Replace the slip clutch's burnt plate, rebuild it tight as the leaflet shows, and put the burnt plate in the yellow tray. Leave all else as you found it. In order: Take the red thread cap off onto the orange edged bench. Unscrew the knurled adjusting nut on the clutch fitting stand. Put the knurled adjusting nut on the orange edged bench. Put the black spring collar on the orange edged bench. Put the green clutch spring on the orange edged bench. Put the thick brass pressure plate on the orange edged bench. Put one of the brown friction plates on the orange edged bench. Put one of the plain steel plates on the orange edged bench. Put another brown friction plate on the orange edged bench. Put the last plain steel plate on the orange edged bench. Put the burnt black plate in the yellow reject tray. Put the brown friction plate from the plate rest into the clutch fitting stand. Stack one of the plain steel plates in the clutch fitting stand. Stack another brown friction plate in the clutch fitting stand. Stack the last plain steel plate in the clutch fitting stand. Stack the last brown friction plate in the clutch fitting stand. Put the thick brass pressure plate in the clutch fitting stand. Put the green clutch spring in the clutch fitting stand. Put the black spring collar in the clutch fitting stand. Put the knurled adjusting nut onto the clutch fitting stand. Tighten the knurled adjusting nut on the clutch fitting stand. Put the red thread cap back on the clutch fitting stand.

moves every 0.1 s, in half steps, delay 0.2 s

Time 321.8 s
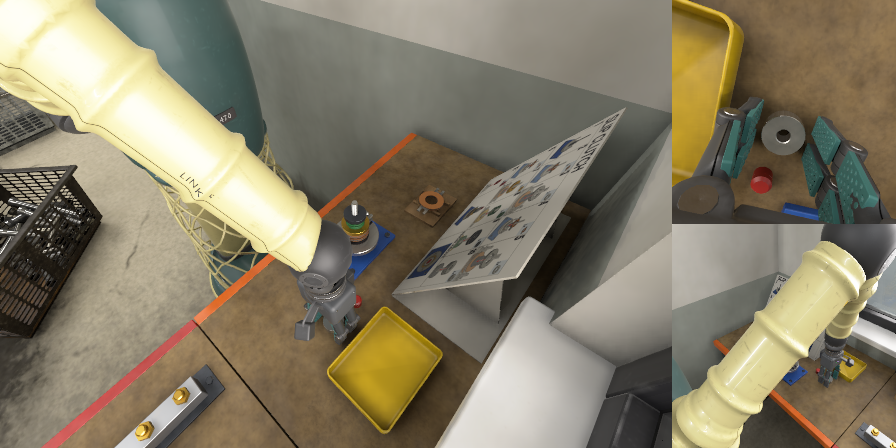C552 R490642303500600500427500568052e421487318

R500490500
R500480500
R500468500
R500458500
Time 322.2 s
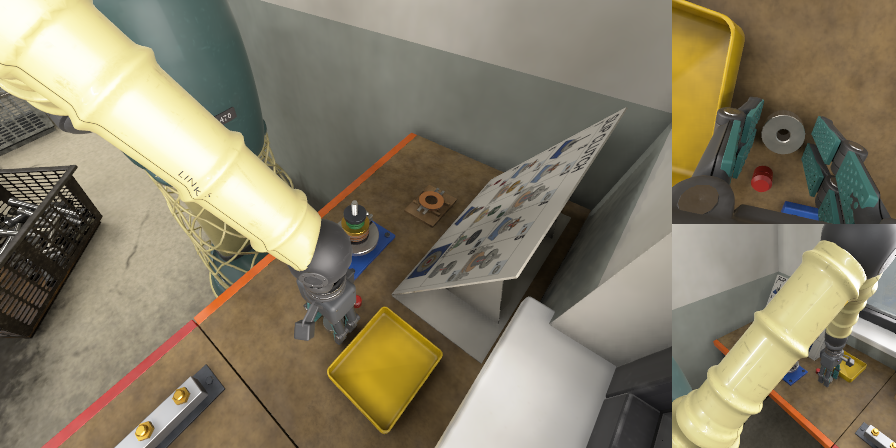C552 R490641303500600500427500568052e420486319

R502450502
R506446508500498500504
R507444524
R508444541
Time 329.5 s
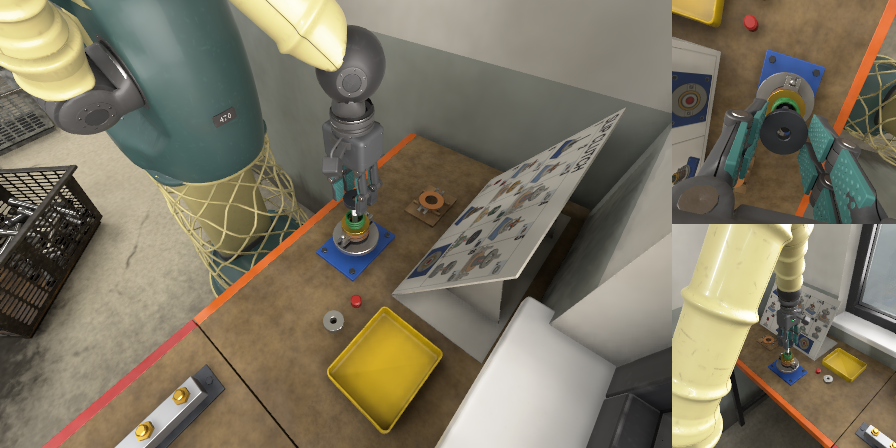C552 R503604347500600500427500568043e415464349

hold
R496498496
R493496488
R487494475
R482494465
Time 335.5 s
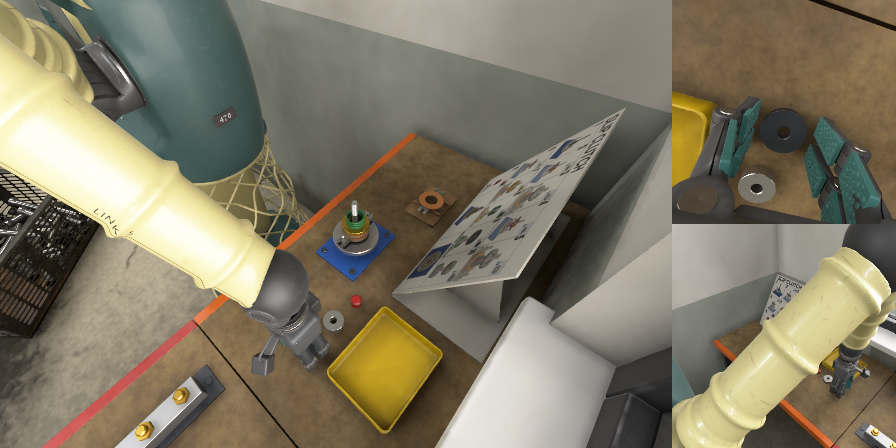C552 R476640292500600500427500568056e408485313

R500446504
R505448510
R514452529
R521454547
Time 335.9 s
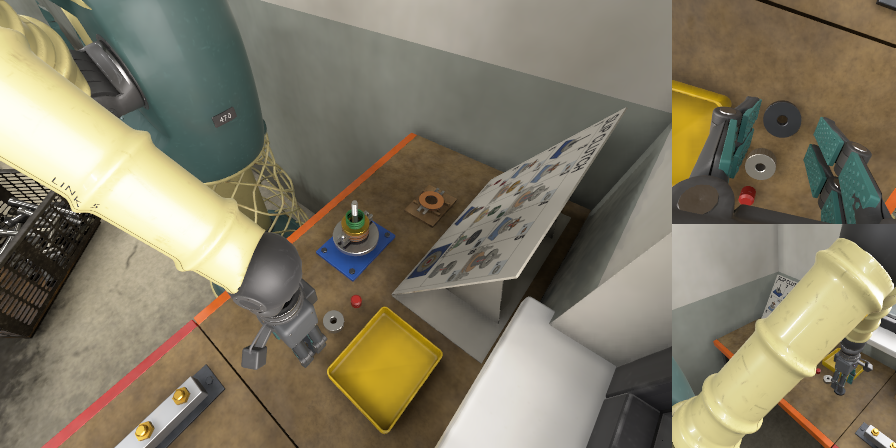C552 R476631292500600500427500568056e403480315

R527454560
R532456566
R534458570
R534460576502498500503
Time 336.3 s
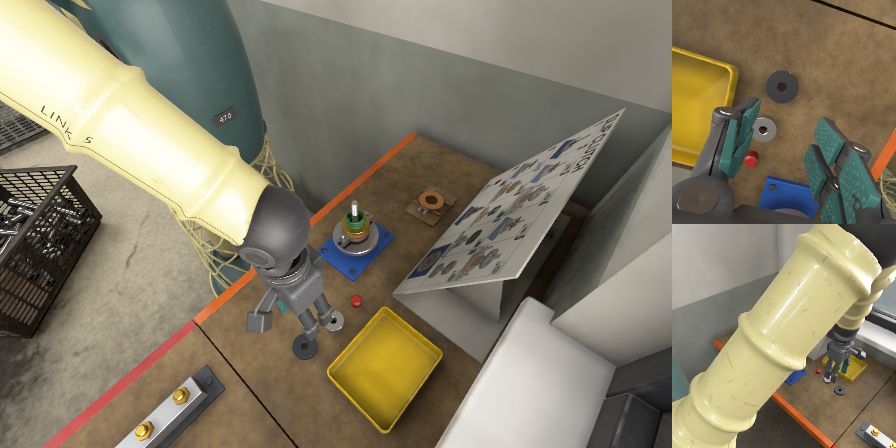C552 R481620303500600500427500568056e403472325

R532456574
R532454570500500500500
R532456570500500500496
R532462572502500500495
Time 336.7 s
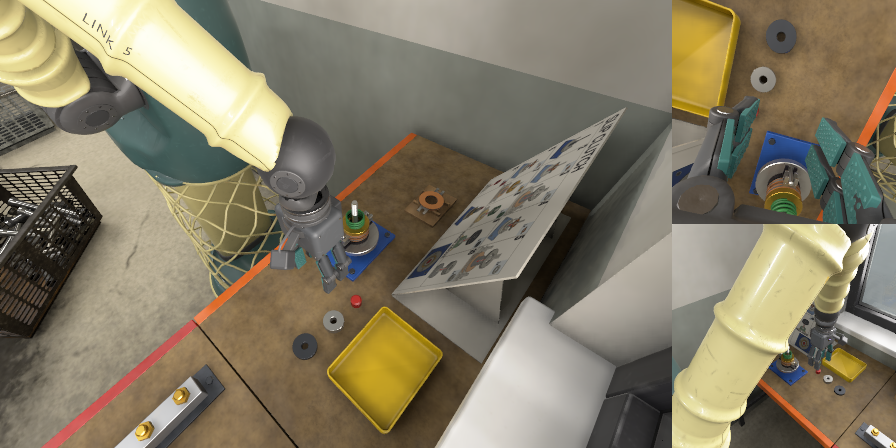C552 R488610319500600500427500568059e405466336

R532470568
R530480564
R530488562
R531496558
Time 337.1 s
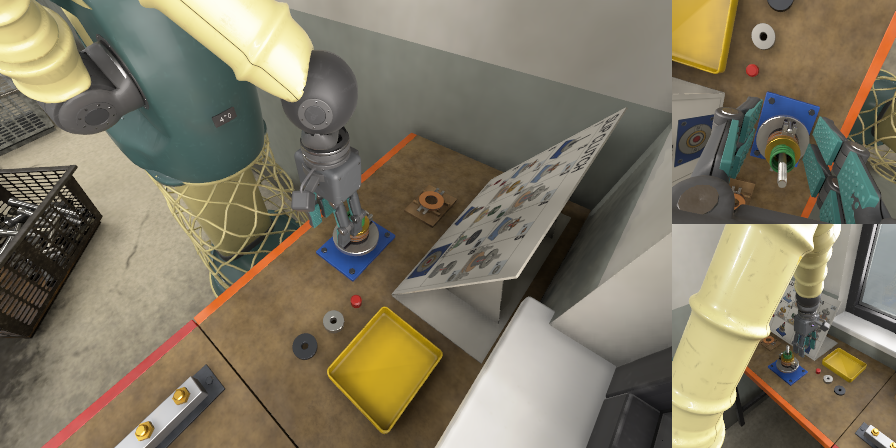C552 R494603333500600500427500568054e407463343

R523506547
R518514535
R511524519
R506532508
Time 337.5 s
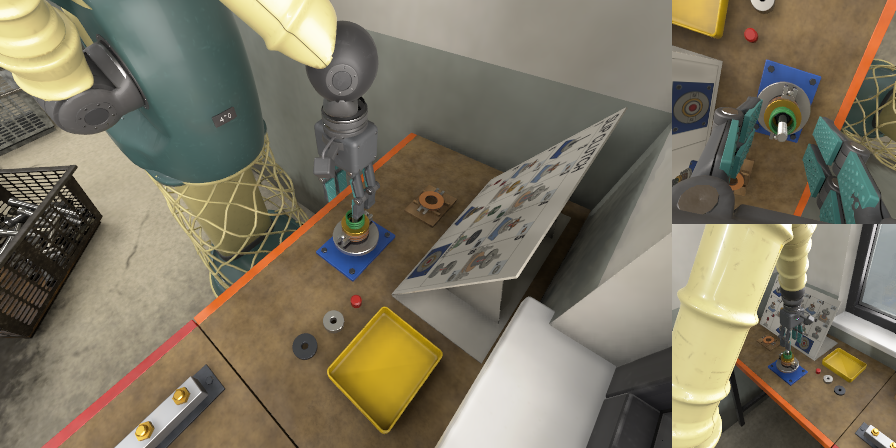C552 R501603346500600500427500568054e414463350

R502536502
R500534500
R500532500
R502530500
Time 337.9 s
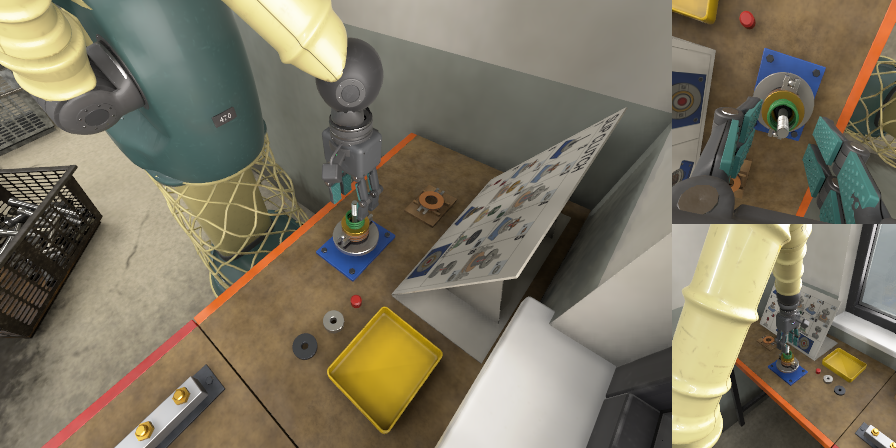C552 R502609348500600500427500568054e418465350

R500524500
R498514500
R498506500
hold
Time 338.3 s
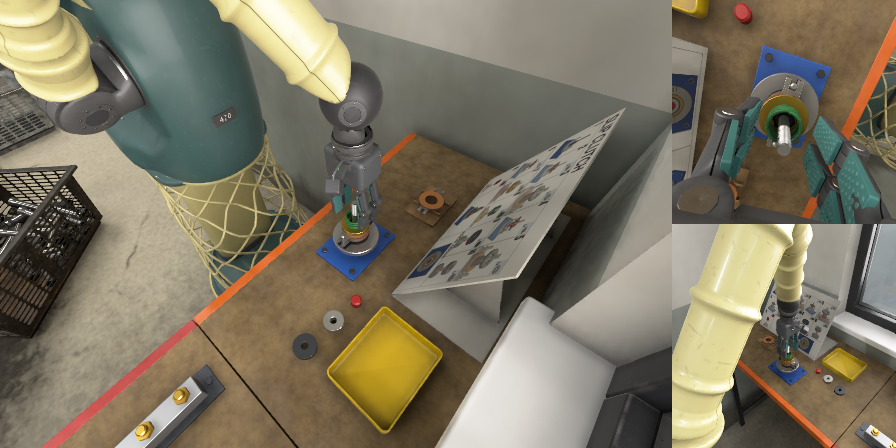C552 R502616348500600501427500568054e423467349

hold
R500504502
R500508502500500500497
R500514500
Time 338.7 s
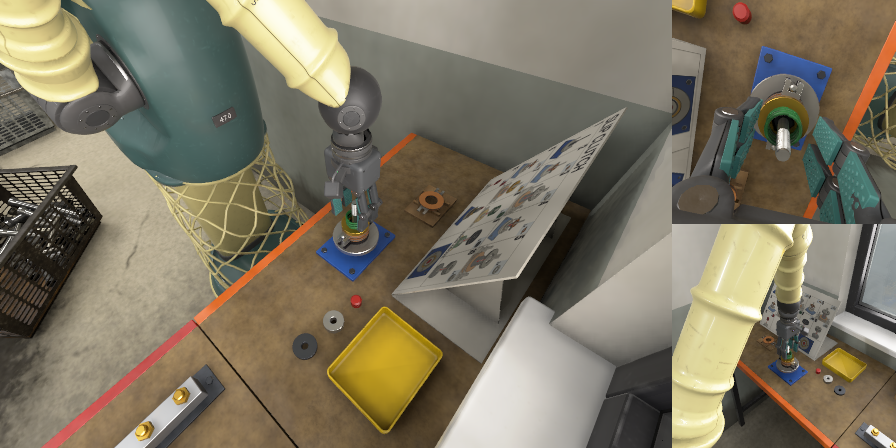C552 R502616348500600500427500568054e423468349

R502520500500500500497
R502518500
R502510500
R500504502
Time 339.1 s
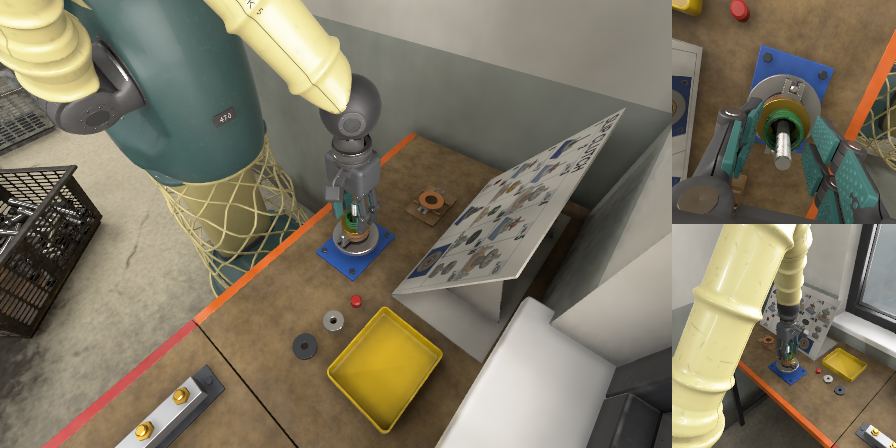C552 R502620348500600501427500568051e426469349

hold
R500500500
R500500500500500500482
hold
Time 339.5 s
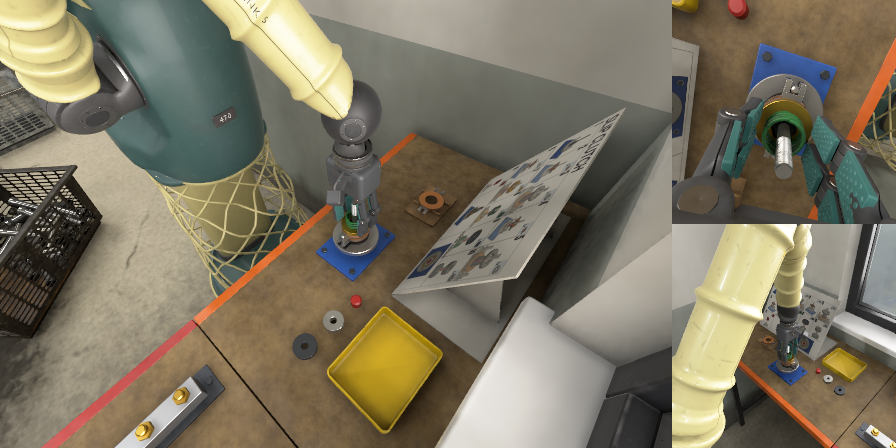C552 R502621348500600500427500568051e427470349

hold
hold
hold
hold
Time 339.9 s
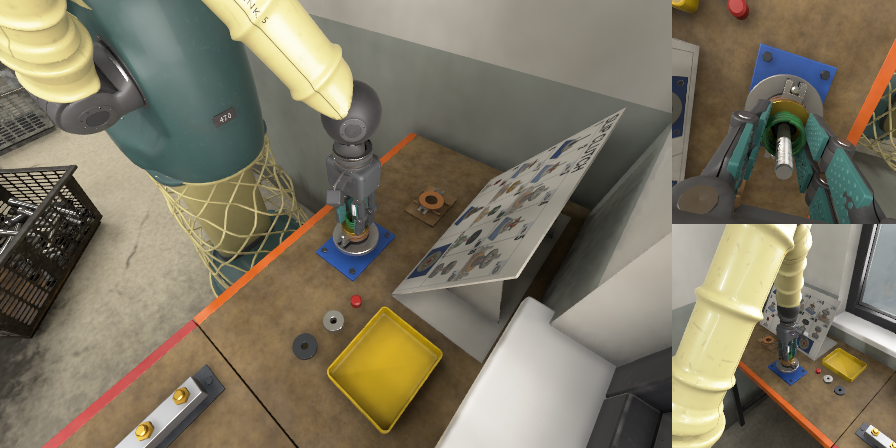C552 R502621348500600500427500568036e427470349

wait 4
R500498500
R500496500
R500494500
R500492500
R500492500
R500490500
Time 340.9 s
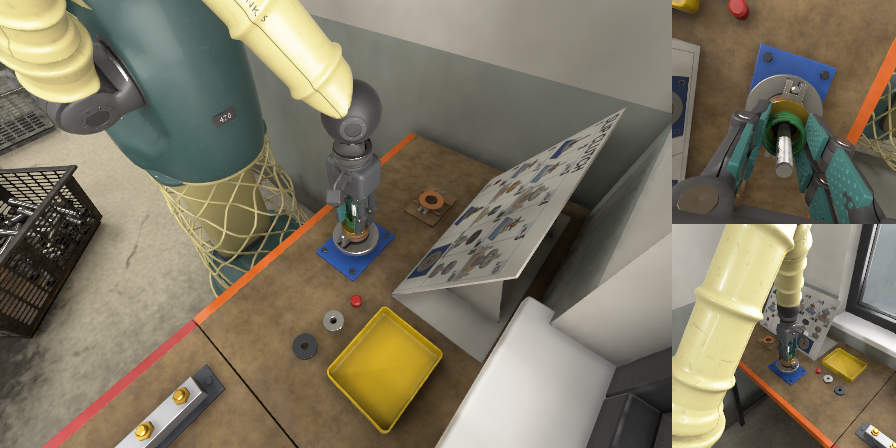C552 R502620348500600500427500568036e426469349

R500488500
R498488500
R498488502
R500486502
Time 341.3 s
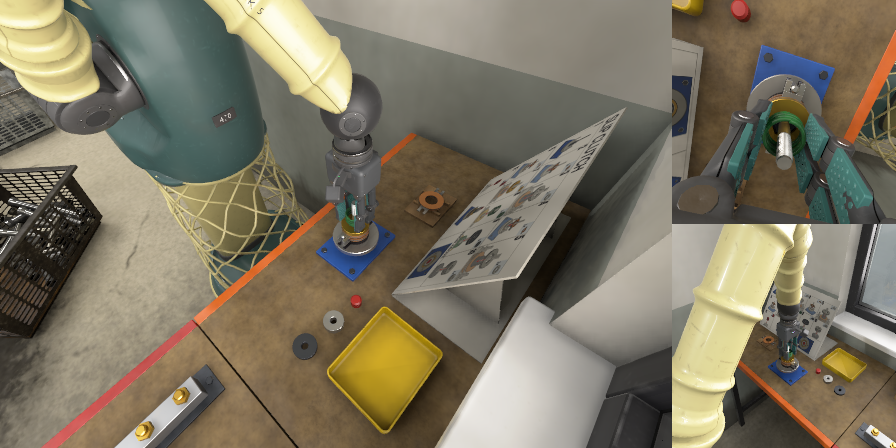C552 R502618348500600500427500568036e425468349

R502486500
R500488500
R500490500
R500490500
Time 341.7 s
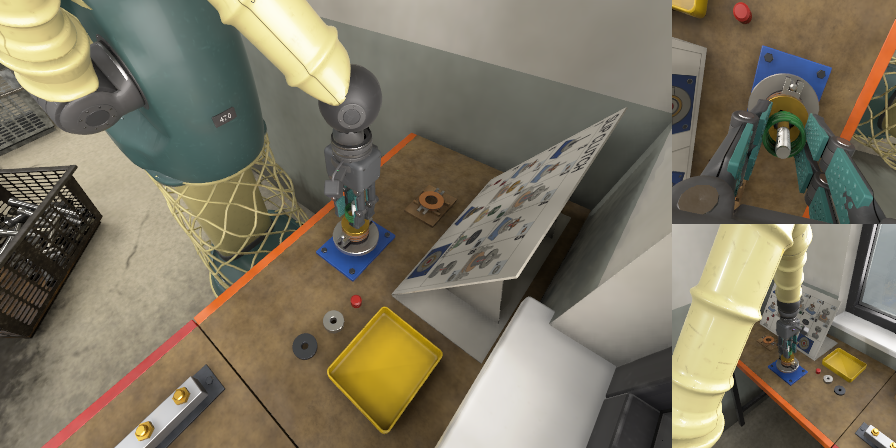C552 R502615348500600500427500568036e423467349

R502490500
R502490500
R500488500
R498488502
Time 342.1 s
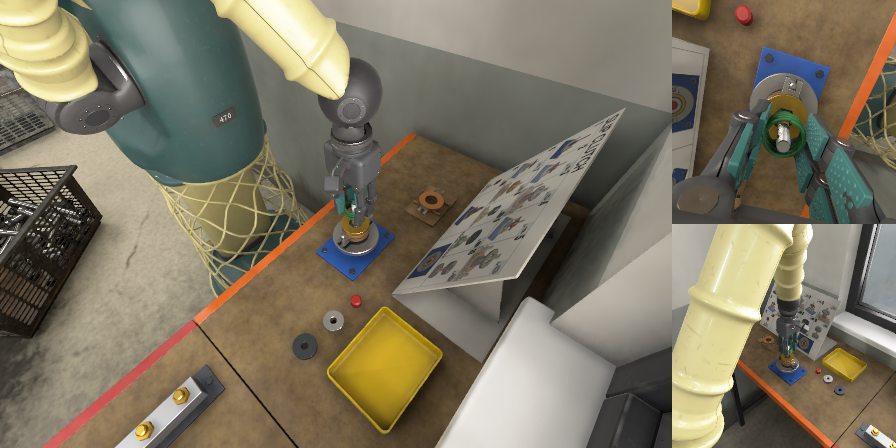C552 R502613348500600501427500568036e421466349

R498490502
R500490502
R500490500
R500488500
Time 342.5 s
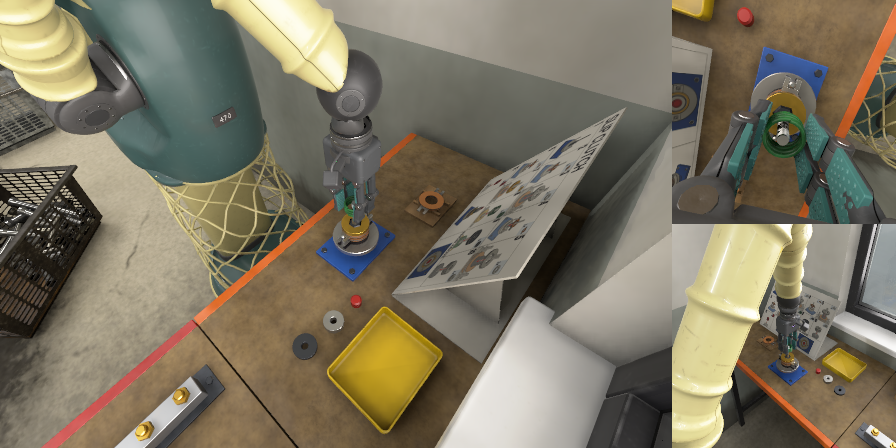C552 R502610348500600500427500568036e419465350

R500486500
R500486502
R502488502
R502488500
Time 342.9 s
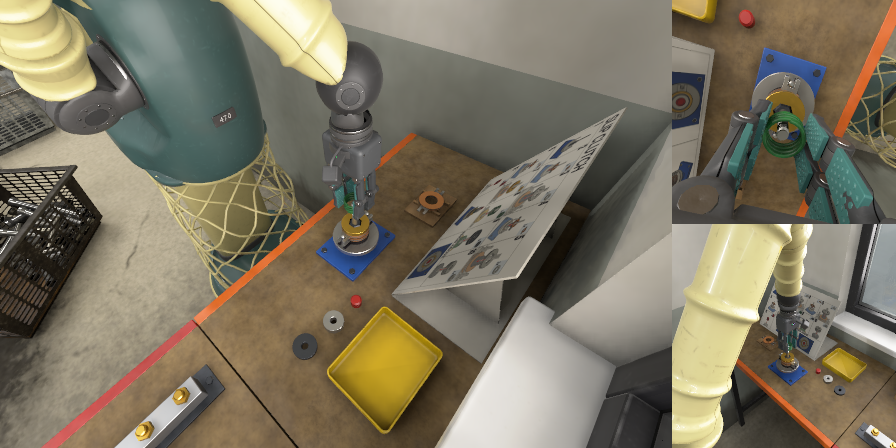C552 R502608348500600500427500568036e418465350

R500488500
R498486500
R498486500
R498488500
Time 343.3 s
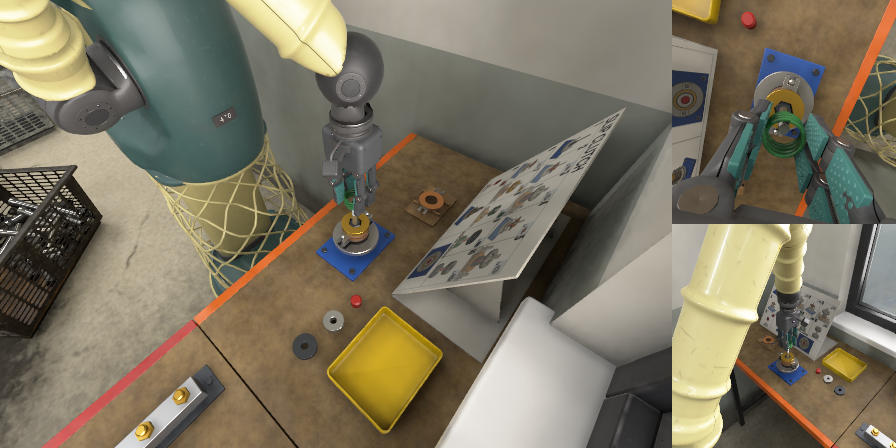C552 R502605348500600500427500568036e416463350

R500492500
R502494500
hold
hold
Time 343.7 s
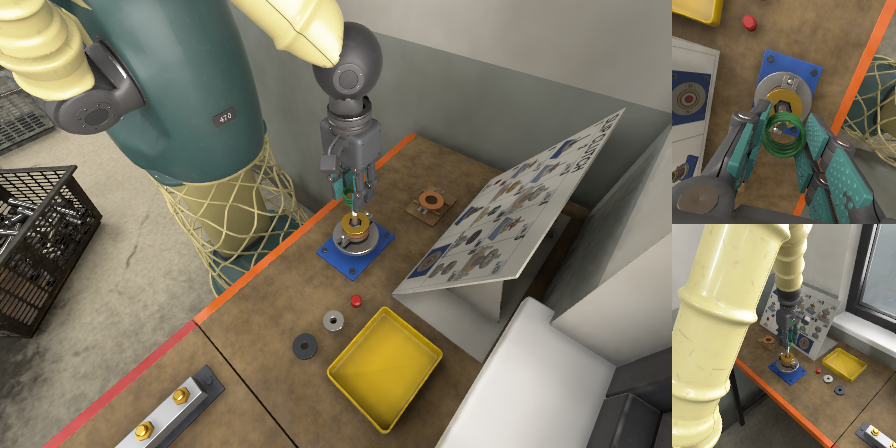C552 R502603348500600501427500568036e414463350

hold
R496496496
R493494488
R485494475
R480498463
